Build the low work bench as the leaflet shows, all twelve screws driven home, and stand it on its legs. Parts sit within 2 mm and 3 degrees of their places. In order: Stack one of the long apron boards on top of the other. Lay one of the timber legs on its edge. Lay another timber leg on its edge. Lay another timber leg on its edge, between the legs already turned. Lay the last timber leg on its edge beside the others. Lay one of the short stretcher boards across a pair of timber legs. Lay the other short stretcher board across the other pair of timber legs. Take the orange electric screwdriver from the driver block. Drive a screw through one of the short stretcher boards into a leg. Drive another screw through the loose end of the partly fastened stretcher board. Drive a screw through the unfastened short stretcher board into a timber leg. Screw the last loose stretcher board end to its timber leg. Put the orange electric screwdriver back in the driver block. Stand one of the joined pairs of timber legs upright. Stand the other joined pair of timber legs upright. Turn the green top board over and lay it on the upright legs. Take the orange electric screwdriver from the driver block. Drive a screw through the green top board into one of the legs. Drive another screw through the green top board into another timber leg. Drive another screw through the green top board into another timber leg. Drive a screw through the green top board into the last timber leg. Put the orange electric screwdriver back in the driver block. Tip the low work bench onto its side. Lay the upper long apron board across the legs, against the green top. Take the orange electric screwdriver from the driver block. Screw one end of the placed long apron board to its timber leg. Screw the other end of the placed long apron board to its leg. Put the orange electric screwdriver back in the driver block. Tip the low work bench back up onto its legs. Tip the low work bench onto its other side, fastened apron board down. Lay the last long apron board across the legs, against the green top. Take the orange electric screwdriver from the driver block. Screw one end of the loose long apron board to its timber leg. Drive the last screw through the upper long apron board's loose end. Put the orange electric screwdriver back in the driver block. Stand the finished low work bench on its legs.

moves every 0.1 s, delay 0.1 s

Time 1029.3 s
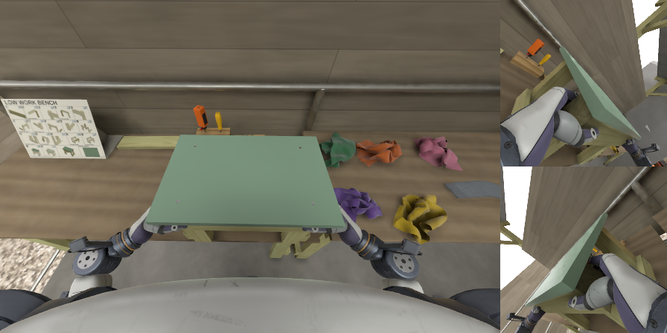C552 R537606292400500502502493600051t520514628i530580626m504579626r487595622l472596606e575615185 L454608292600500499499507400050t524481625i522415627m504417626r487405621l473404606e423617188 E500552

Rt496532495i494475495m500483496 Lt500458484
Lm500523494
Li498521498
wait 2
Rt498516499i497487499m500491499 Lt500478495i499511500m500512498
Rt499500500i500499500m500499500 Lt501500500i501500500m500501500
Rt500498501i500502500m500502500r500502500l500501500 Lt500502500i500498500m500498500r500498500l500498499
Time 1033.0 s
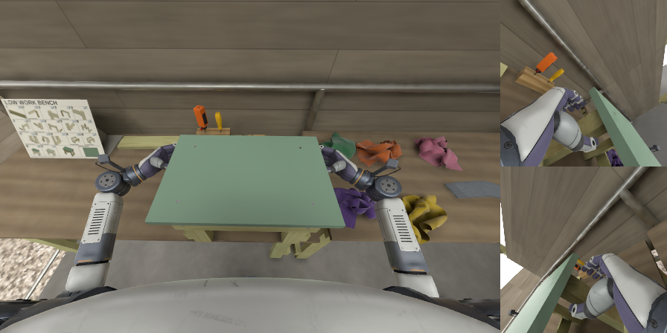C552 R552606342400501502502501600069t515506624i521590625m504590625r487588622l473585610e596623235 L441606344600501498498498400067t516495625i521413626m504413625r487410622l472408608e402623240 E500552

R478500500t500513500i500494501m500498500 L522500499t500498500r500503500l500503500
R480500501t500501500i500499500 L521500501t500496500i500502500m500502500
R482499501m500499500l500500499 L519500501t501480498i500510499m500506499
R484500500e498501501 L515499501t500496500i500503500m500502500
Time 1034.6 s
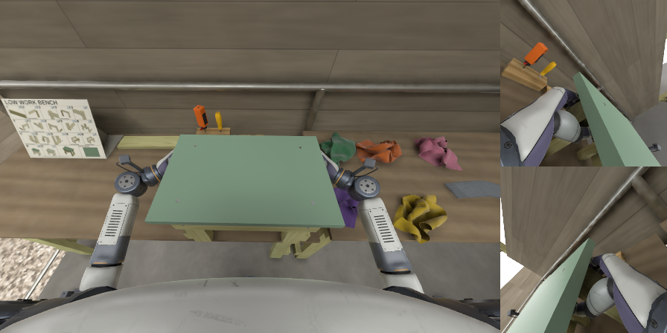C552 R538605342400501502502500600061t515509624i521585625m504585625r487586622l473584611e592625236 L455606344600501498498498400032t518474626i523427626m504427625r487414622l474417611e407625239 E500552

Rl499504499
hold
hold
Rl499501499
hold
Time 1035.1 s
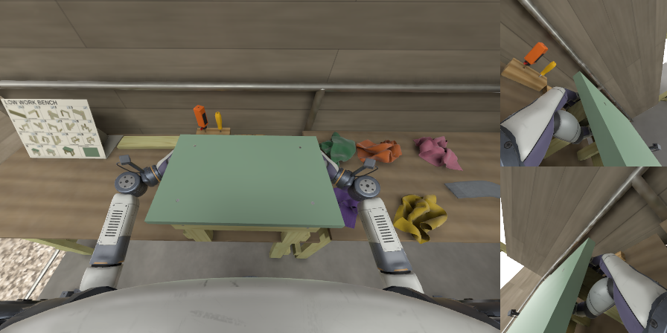C552 R538605342400501502502500600061t515509624i521585625m504585625r487586622l473586610e592625236 L455607344600502498498499400031t519473626i525427626m505427625r487414622l474417611e407625239 E500552

hold
Rt502516500i500485500m500485500
Rt503529500i502490502m499490503
Rt505540493i501479497m500480494
Rt507543483i500479495m500480493
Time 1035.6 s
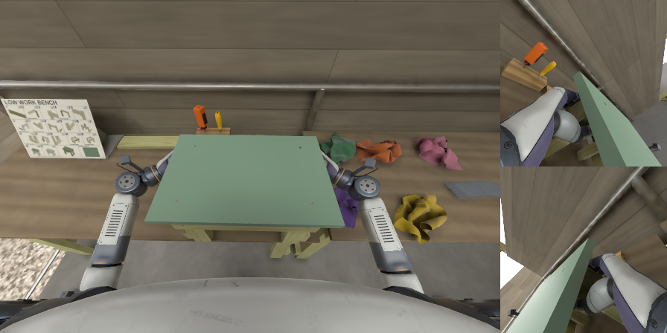C552 R538605342400501502502500600038t517523625i522576626m504576626r487586622l474584611e592625236 L455607344600502498498498400031t519473626i525427626m505427625r487414622l473417611e407625239 E500552

Rt507544477i499479495m501480493
Rt506544476i499480494m501481492
Rt505544474i498479494m501480492 L500498502500500499500
Rt504543473i498479494m501480492
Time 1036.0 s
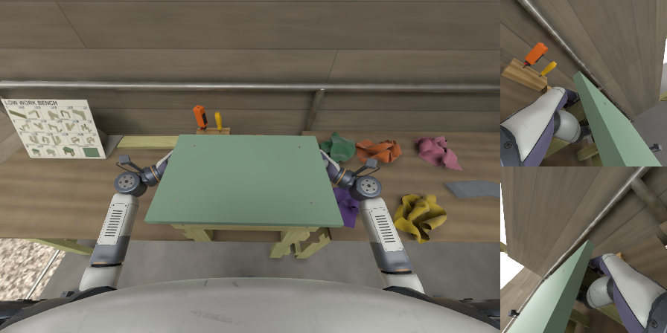C552 R538605342400501502502500600026t520532624i524573626m504574626r487586622l473584611e592625236 L454607344600502498498499400031t519473625i525427626m505426625r487414622l473417611e406625240 E500552

Rt504543472i497480494m501480492
Rt504543471m500480492
Rt504541474m500480493
Rt504539476i499479495m500480493
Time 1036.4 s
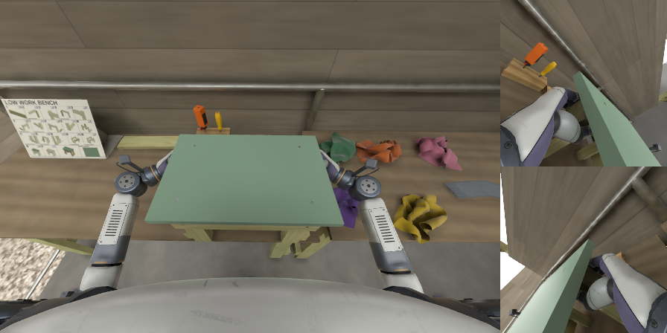C552 R538605341400501502502499600026t519534622i523575625m504576625r487586622l473586610e592625236 L455607344600501498498499400031t519473625i525427626m505426625r487414622l473417611e407625240 E500552

Rt504537479i499479495
Rt504536480
Rt503536481
Rt503536481
hold
Rm502480493
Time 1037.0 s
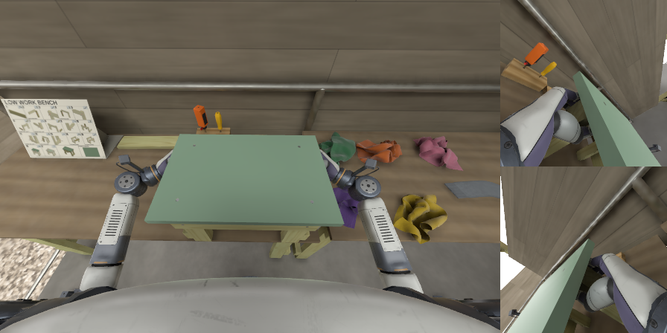C552 R538605342400501502502499600027t519534622i524575625m503575625r487586622l473586610e592625236 L455606344600501498498499400031t519473625i525427626m505427625r487414622l473417611e407625239 E500552

Rt504537480
hold
R497499501499500500500 L502497501501500500500
R496496503501500500500t504537479 L503494503502500500500
R494491508504500500500m500480493 L503489508505500500500
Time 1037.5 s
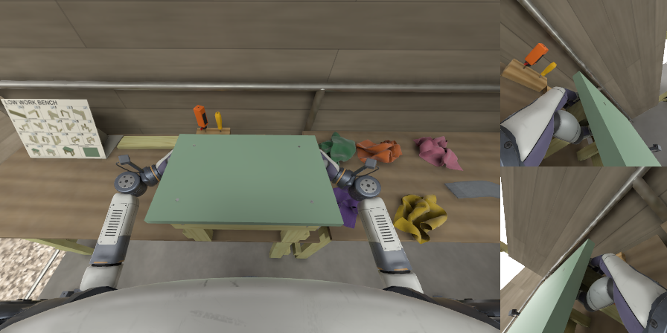C552 R538605342400501502502499600026t519534622i524575625m505575625r487586622l473586610e592625236 L454606344600501498498499400031t519473625i525427626m505427625r487414622l473416611e407625240 E500552

R493486513506500500500t504539480i498479495m500480493 L504483513507500499500
R494482520508500500500t504537479i498480494m500480492 L505477519510500499500
R494480524509500500500t504538483i499479495m500480493 L506474522511500499500
R495481528509500500500i499480495m501481493 L506476526511500499500
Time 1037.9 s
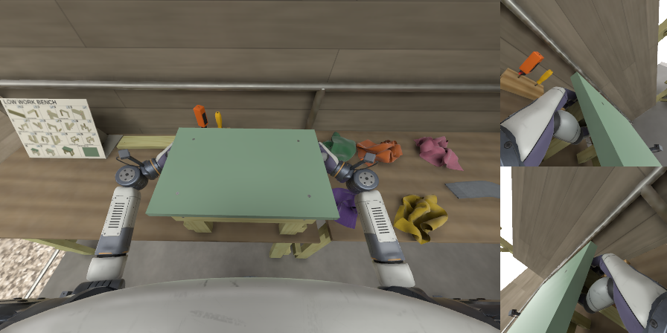C552 R538600347400501502502490599030t519531622i522576625m504576624r487586622l473584611e590626241 L454602350600502499499508400031t516473625i524426626m504427625r487414622l473416611e408626244 E500552

R494483531509500500500t503536485i500479495m501480493 L507479529510501499500
R494486534509500500500t503536486m501480493 L507480531510501499500
R494487534509500500500t502539484m501480493 L507481532510500499500
R494489533509500500500i498480495m501481493 L507480532511500499500
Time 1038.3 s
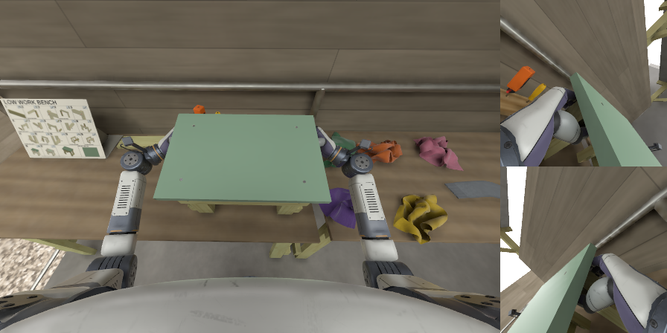C552 R538595360400501502501478598031t521527624i524574624m504573622r487586622l473583611e586625255 L454597362600502498498519402031t515473625i524426626m504427625r487414622l473416611e412624258 E500552

R493488531509500500500t501541483i498480494m501481492 L507479531511500499500
R493488530509500500500t502540483i498480493m501482491 L507479529512500499500
R493489529510499500500t501542483i498480494m501482491 L507480528512500499500
R493489525512499500500t501544481i498480493m501482491 L509481524514500499500
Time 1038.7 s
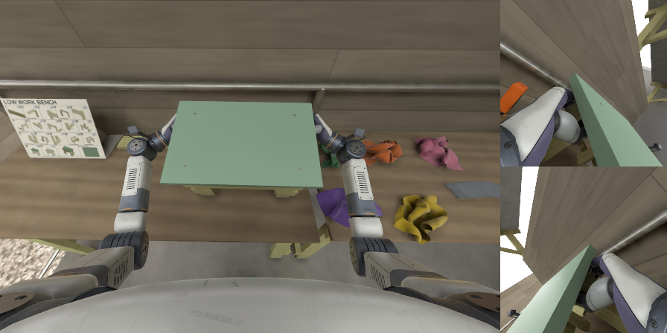C552 R538591373400501502502466594029t522524625i523569622m504569619r487586622l473584611e581622269 L453593375600502499498532405031t515473625i524427626m504427625r487414622l473416611e416620272 E500552

R492489521513499500500t501546477i499481492m500483490 L510481519515500499500
R492490512513500500500t501546479m500484490 L510484509515500499500
R491489502513500500500t501544478m500483490 L510488500515500499500
R491492489513500500500t500545477i499482492m502484490e494502499 L509490488515500499500
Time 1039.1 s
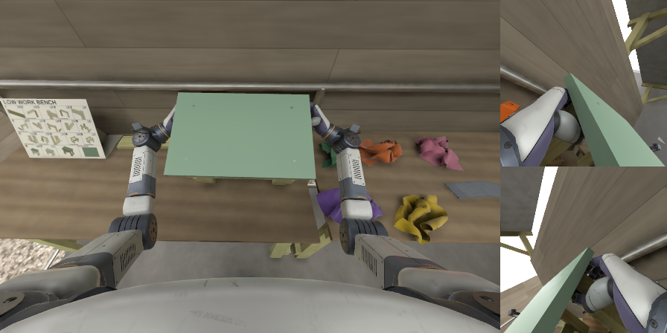C552 R538589380400501501501450587026t523524624i523566620m503564615r487587622l473584611e575617280 L453590382600502500499547412031t517474625i524427626m504429624r487414622l473415611e421615282 E500552

R490494479513500500500i498482492m502485490r501498500e500507489 L509491477515500499500
R490497471513500501500t498546477i498482492m501485490e500512481 L508494469515501499500
R491499466513500500500t497545478i498482492m500485490 L508498465515501500500
R491504465513500500500t497542482i499482492m501486490 L509502464514501500500e501516474
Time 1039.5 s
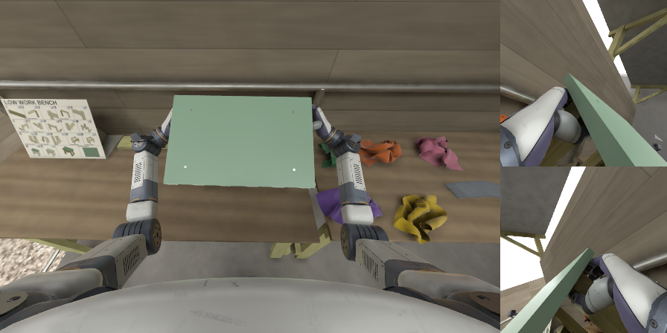C552 R537587374400501501501438578025t525523624i522564619m504563612r487586622l473584611e575619278 L453588376600501501500561421031t520474625i525426626m504430624r487414622l473415610e423618280 E500552

R492507466512500500500t496542482i499482491m503486490e494515474 L509507464513500500500e497515471
R492510466512500500500m502487492e500513473 L510510466512501500500e501514472
R491514467511500500500t494543485i499482492m503487493e499513472 L511513467511501500500e508514475
R491518468511500500500t494542487i497483492m502487495e494513473 L511515469511501501500e508513475
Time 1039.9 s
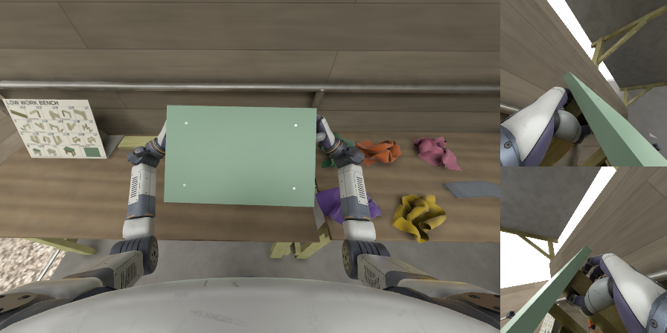C551 R538587359400500502501423564031t528518624i524564618m503563609r485589621l473584611e576624270 L453589360600500501500576435031t524471625i526424626m505428624r487414622l473415610e422623271 E500552

R491519469511500500500t494540486i497483491 L511516470511501501500e501511474
R489519469511499500500t495540485m500487495 L511517471511501501500e499509473
R489520470511500499500t495542484i499483492e498508473 L511519470511501501500e504509474
R490519473510500500500t496540484i499483492m500486493e502506475 L511521474509500501500e509509476
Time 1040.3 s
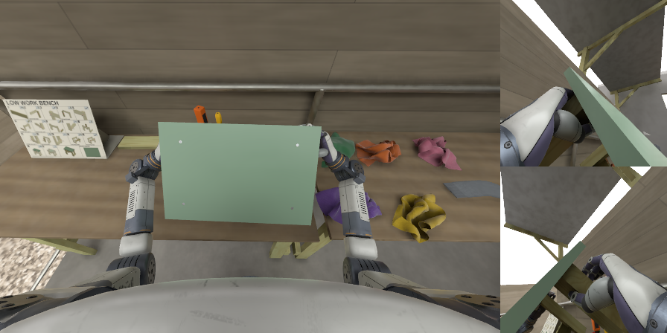C551 R537592345400500501501414550026t526525624i523567617m505566611r488586622l473585611e574628259 L453592346600500500500587450030t528469624i527423626m505426624r487414622l473415610e422627261 E500552

R492517477509500500500t496543480m500486493 L510520478507500501500e509508479
R493514485507500500500t496545480i499483492m500486493l500501499 L510517485505500501500e505505484
R493510492504500500500t496545483i498483492m501486493 L510511492503500500500e501502489
R492503496503500501500t498544485i498483492m500486494 L509503497502500500500e500500494
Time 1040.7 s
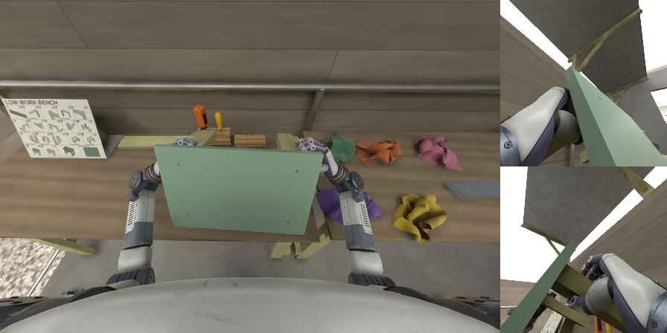C551 R537597335400501501499408540035t524517625i524567615m504566611r488586622l473584611e576630250 L453597336600501501499592460031t524473625i526426626m505427624r487414622l472414610e424630252 E500552

Rt501544486i498484491 Le502500497
R493491493t504545487i499485492m501487494 Li498516495
Rt507547483i499487492m501487494 Li498516494
Rt509549482i498487493m501488494 Li497517494
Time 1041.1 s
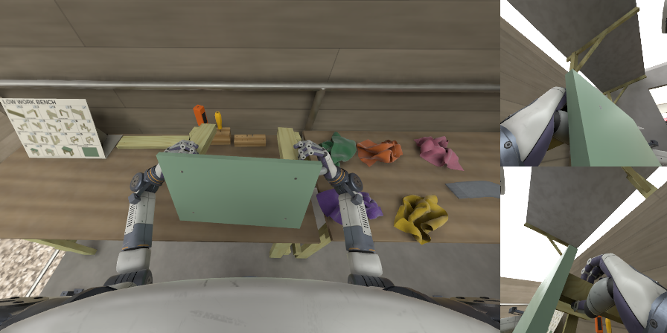C552 R536600333400502501498407538030t514512625i522555609m504559608r487586622l474582611e575630247 L454600334600503501497592461032t515481626i525435624m505433623r487414622l473414610e422630249 E500552

R495490498t508549482m500488494
R495491499t508549482i500488494m501488493
R496493498499500502500t508549483i498488493m502488494
Rm502488494
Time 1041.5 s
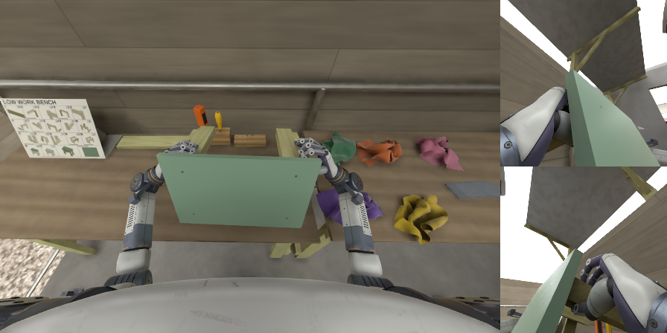C552 R536598332400501501499407537029t513508624i522551607m503554606r486593621l474582611e575630247 L454600334600503501498592461032t515481626i524436624m505434623r487414622l473415610e422630248 E500552

Rm501488494
Rt508548484
R492501499t507548486i499487492m500488493
R492496498t507548486i499488491m500488493
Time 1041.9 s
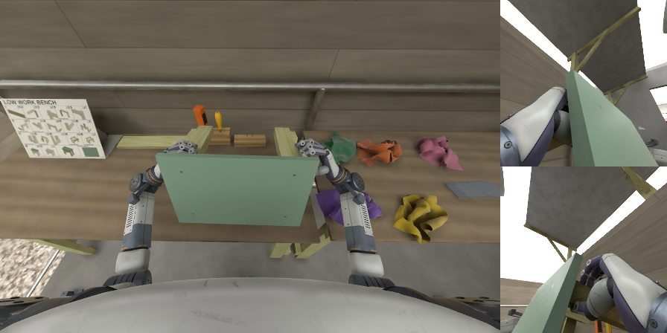C552 R537598333400502501499407538029t514508624i522550608m505553606r488586622l474582611e576630247 L453600334600503501498592461032t514482626i524436624m505434622r487414622l473415610e422630249 E500552

Ri499488492m500489495
Ri499488493m501490495
R493494497i499488494m501490493
Ri499488495m501491492
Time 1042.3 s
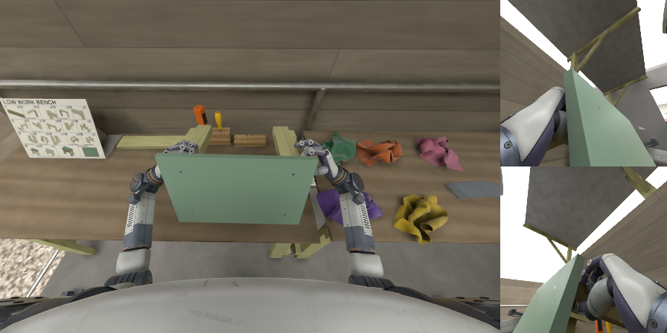C552 R537598332400502501499408539020t512508624i521551607m505536596r488586622l474582611e576630247 L454600334600503501498592461031t513482626i524437624m505435622r487414622l473415610e422630248 E500552

Ri499488494m501495496
Ri499488493m500499500
Rt508547486m499504503
Rt508546486m499505504
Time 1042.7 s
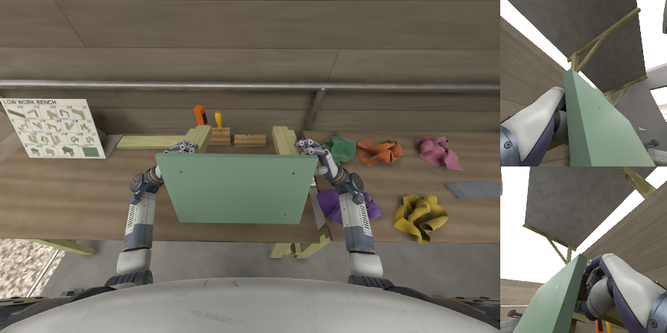C552 R537598333400501501499408539016t513510624i521552608m506530591r488586622l474583611e575630247 L454600334600502501499592461031t513481626i524437624m505434622r487414622l473415610e423630248 E500552

Rt508546487i499487492m500505505
R495500498m500503504
R494501498t507546487m500501503l499503499 L506492497
R494502495502500501500m500499501 L506494494502501499500
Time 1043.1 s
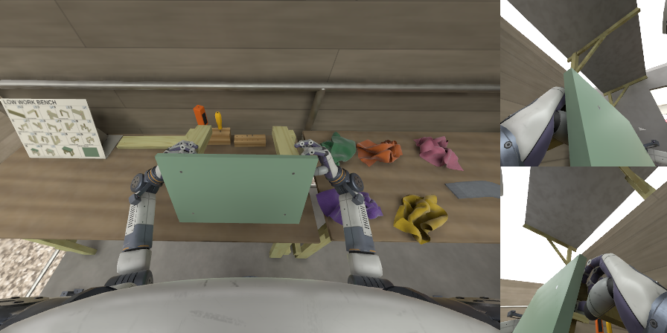C552 R537598332400501501500408539019t514510624i522552608m506535594r488586622l474583611e575630247 L454600334600502501499592461030t513481626i524437624m505434622r487414622l473415610e423630249 E500552

R494503491504500501500t507547486m500498499 L505496491503500499500i497516493
R494507485506500501500m500497499 L505501484506500498500i497517493
R494510479508500501500 L505505477508500498500
R495511478509500501500m500499501 L504506476508500499500
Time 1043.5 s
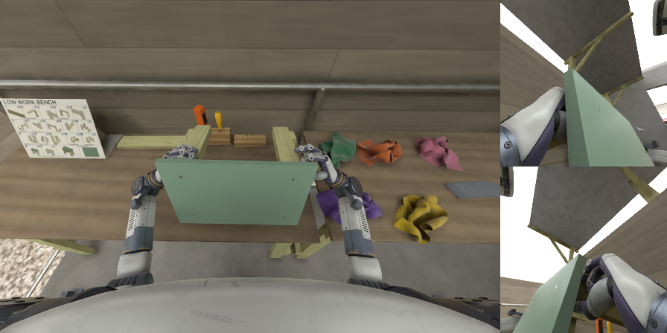C552 R537601330400501501499406535018t514509624i522552608m506534593r488586622l474582611e574631245 L454602331600502501499594465030t512481626i523438624m505435622r487414622l473414610e424630247 E500552

R495510480508500501500i499488493m500501502 L504505478507500499500
R495509483507500501500m500502502 L504502482507501498500e501501490
R495508485506500501500 L505502485506501498500e497500492
R495505488505500501500t507546486 L505500489504501499500e495499494
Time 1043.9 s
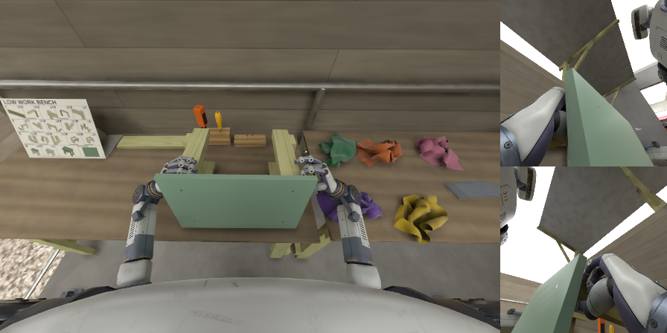C552 R536607322400501502499403524017t514511624i521553608m506533592r488586622l474582611e572632240 L454608323600501501499597476030t512482626i523438624m505435622r487414622l473414610e425631242 E500552

R495503491504499501500t507546485i499487493 L504499491503501499500e495499495
Rt507545485i499487493 L505497494e497499498
R496500496i499486493
Ri498486492 Lm500514494
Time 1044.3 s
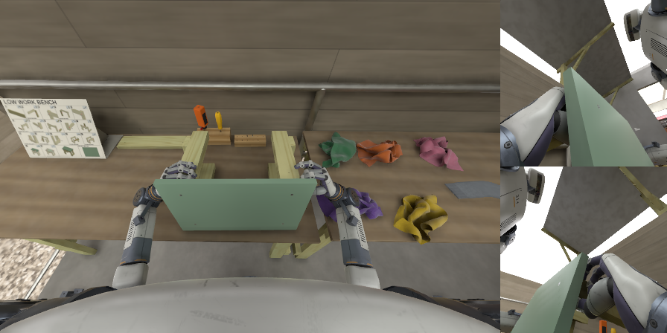C552 R536609320400501501499402520014t516517624i524558611m506534594r488586622l474582611e572632239 L454610321600501502499598479029t513480625i523438624m505435622r487414622l473415610e422631240 E500552

Rt505542485i497486492 L506492498m500515493
Ri498486491 Lm500515492
Rt506541485m500500499
Ri501485492
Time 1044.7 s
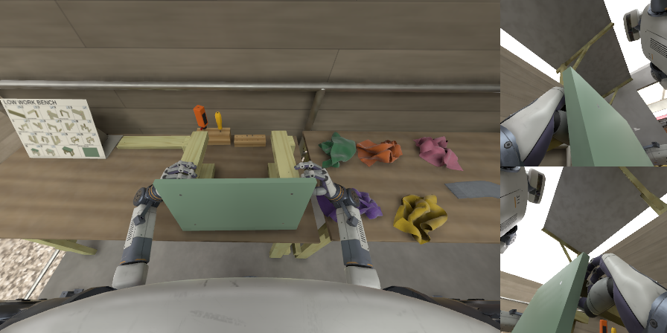C552 R536610319400501501499402520013t515520623i521562611m506534594r488586622l474582611e572632239 L454610321600501501499598479028t513479625i523438624m505435622r487414622l473415610e422631240 E500552

R495491499t506540485i500486494
Rt505538487i500487495l499504499 Lt510451480i498516494m500514493
R494498498t502520496i500496503m499509511 Lt505475494i499508497m500507497
Rt500501500i499505507m499515518r500501500l499505499 Lt500501500i500499500m500500501
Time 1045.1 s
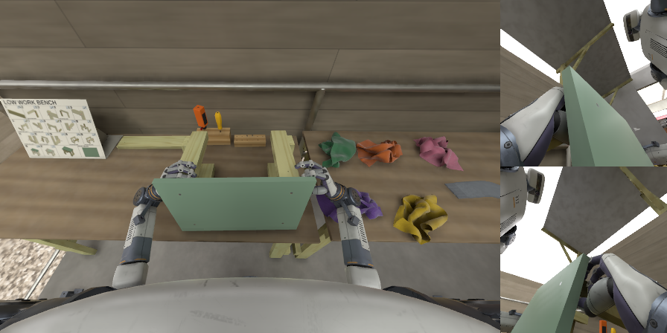C552 R537609319400501501499402521014t516519624i523562610m505534594r488586622l473583611e572632239 L453610321600501501499598479027t514478625i524438624m505435622r487414622l473414610e422631241 E500552

Rt499494500i500517511m500524519r500509500l500509497 Lt500503500i500498500m500498500r500497500l500498499
Rt499489500i498523509m500536520r500514500l500513495 Lt500503500i500495500m500495500r500495500l500496499
Ri499515505m499530516r500509500l500509497 Lt501507499i500487501m500487501r500488500l500492497
Rt500498500i498506503m499527514r500500499l499507497 Lt503510499i499481501m500483502r500488500l499482493
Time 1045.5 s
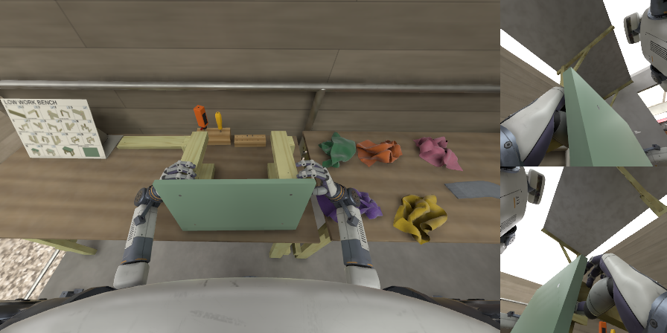C552 R537609320400500501500402520049t515508624i522582623m505563616r488597622l474592608e572632239 L453610321600499501502598480040t512488625i523434624m505431622r487410622l473413610e423631241 E500552

R500500499m499515505r500493500l499501500 L504495499i498485501m500487502r500494500l499487494
R508500500r500492500l499497501 L499496500t503502500i498491500r500502500l499493497
R515499500r500492500l500494503 L492496500t502499501m499497501r500506500l499500500
R521499500l500493502 L485498500t501497501r500508500l499503501
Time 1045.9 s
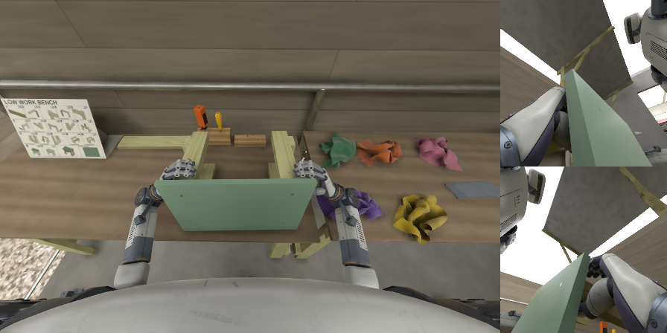C552 R536609320400500501500402520061t515508624i521584625m504584625r488591622l473594607e571632240 L454609321600498501502598480065t515496624i522417625m505416625r487402622l473402605e423631241 E500552

R527498500i500501500 L477500499r500509500l500505502
R531497500499501499500e520496501 L469500500499499502500t500496500i500500501r500507500l500505502
R531494502498502497500e523495498 L469497501498498504500t499498500l499505501
R528492503496504493500 L473492502496496507500t499498500
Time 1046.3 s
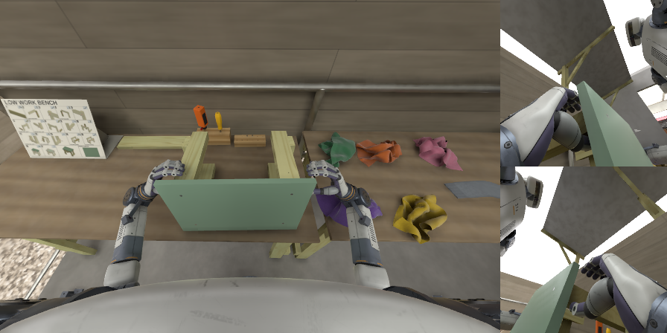C552 R547608320400501502499402521062t515508624i521585625m504585625r488586622l473587609e576631240 L443609321600501502499598479063t516493625i521415625m504415625r487413622l473410609e418629242 E500552

R522487505493507488500 L478486505492493512500
R517483506490511484500 L481480507490490517500l500500499
R514477507487513480500 L483474510488487520500t500492500l500499499
R513475509486514478500 L487474511486485522500t500496500l500499499e460479480
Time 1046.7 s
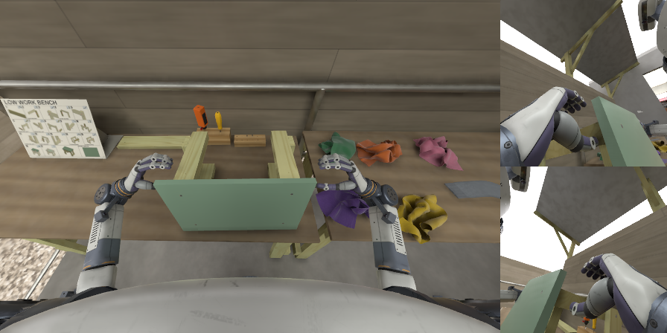C552 R556603323403520512485407532062t515508624i521585625m504585625r488586622l473587609e587628237 L434603324597520511484593467063t515493625i521415626m504415625r487414622l474417611e408626239 E500552

R512474511485515477500 L490474513485485523500t500499500l499495498
R511475513485515477500 L491476515485485524500t500501500
R510478515485515477500 L492480517486485524500
R510481518486515476500 L494483519486484524500
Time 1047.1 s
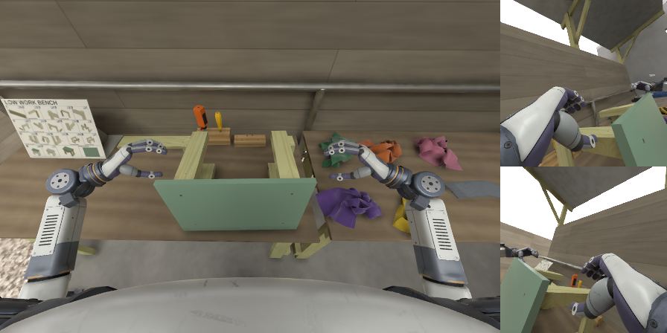C552 R560595327416549521467421553062t515508624i521585625m504585625r488586622l473587609e604618231 L430595329584550521467578447061t515491624i521415626m504415625r487414622l474417611e391616233 E500552

R510485521486515476500 L496485521485484524500
R509488524486515476500 L497487524485485524500
R508490525486514478500 L497489524486486523500
R507491524487513480500 L498491523487487521500
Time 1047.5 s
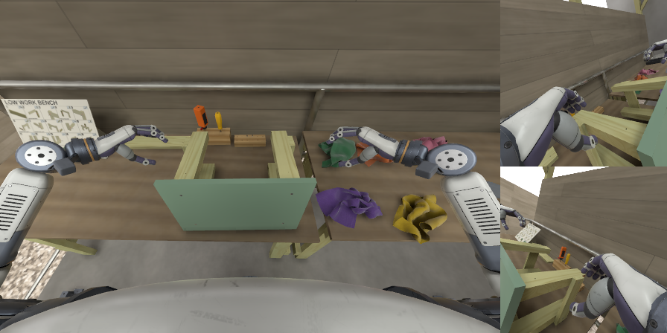C552 R565590337446581522458451576062t515508624i521585625m504585625r488586622l473587609e625597236 L427590339554581522458548423061t515491624i521415626m504415625r487414622l474416611e371595236 E500552

R507492523488513481500e516460537 L498492520488487520500e485458533
R507492522488513481500e498487545 L497492519489487519500e502488541
R508492523488513481500e485506554 L497492520489487519500e515509551
R506493522489512481500e480507555 L498493522489488519500e520510556
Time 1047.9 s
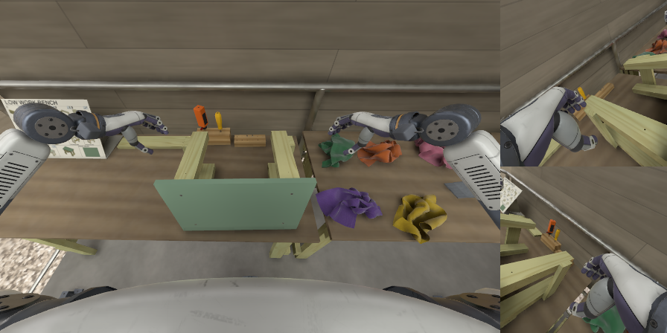C552 R569587346473595514462476589062t515508624i521585625m504585625r488586622l473587609e632581251 L425587346526595514463523410061t515491624i521415626m504415625r487414622l474416611e364578249 E500552

R505494521489511482500 L498494522489488518500
R504495517491509485500 L498495518491490515500
R503497511494506489500 L499496512494493511500
R501498505496504493500 L500497506497497507500
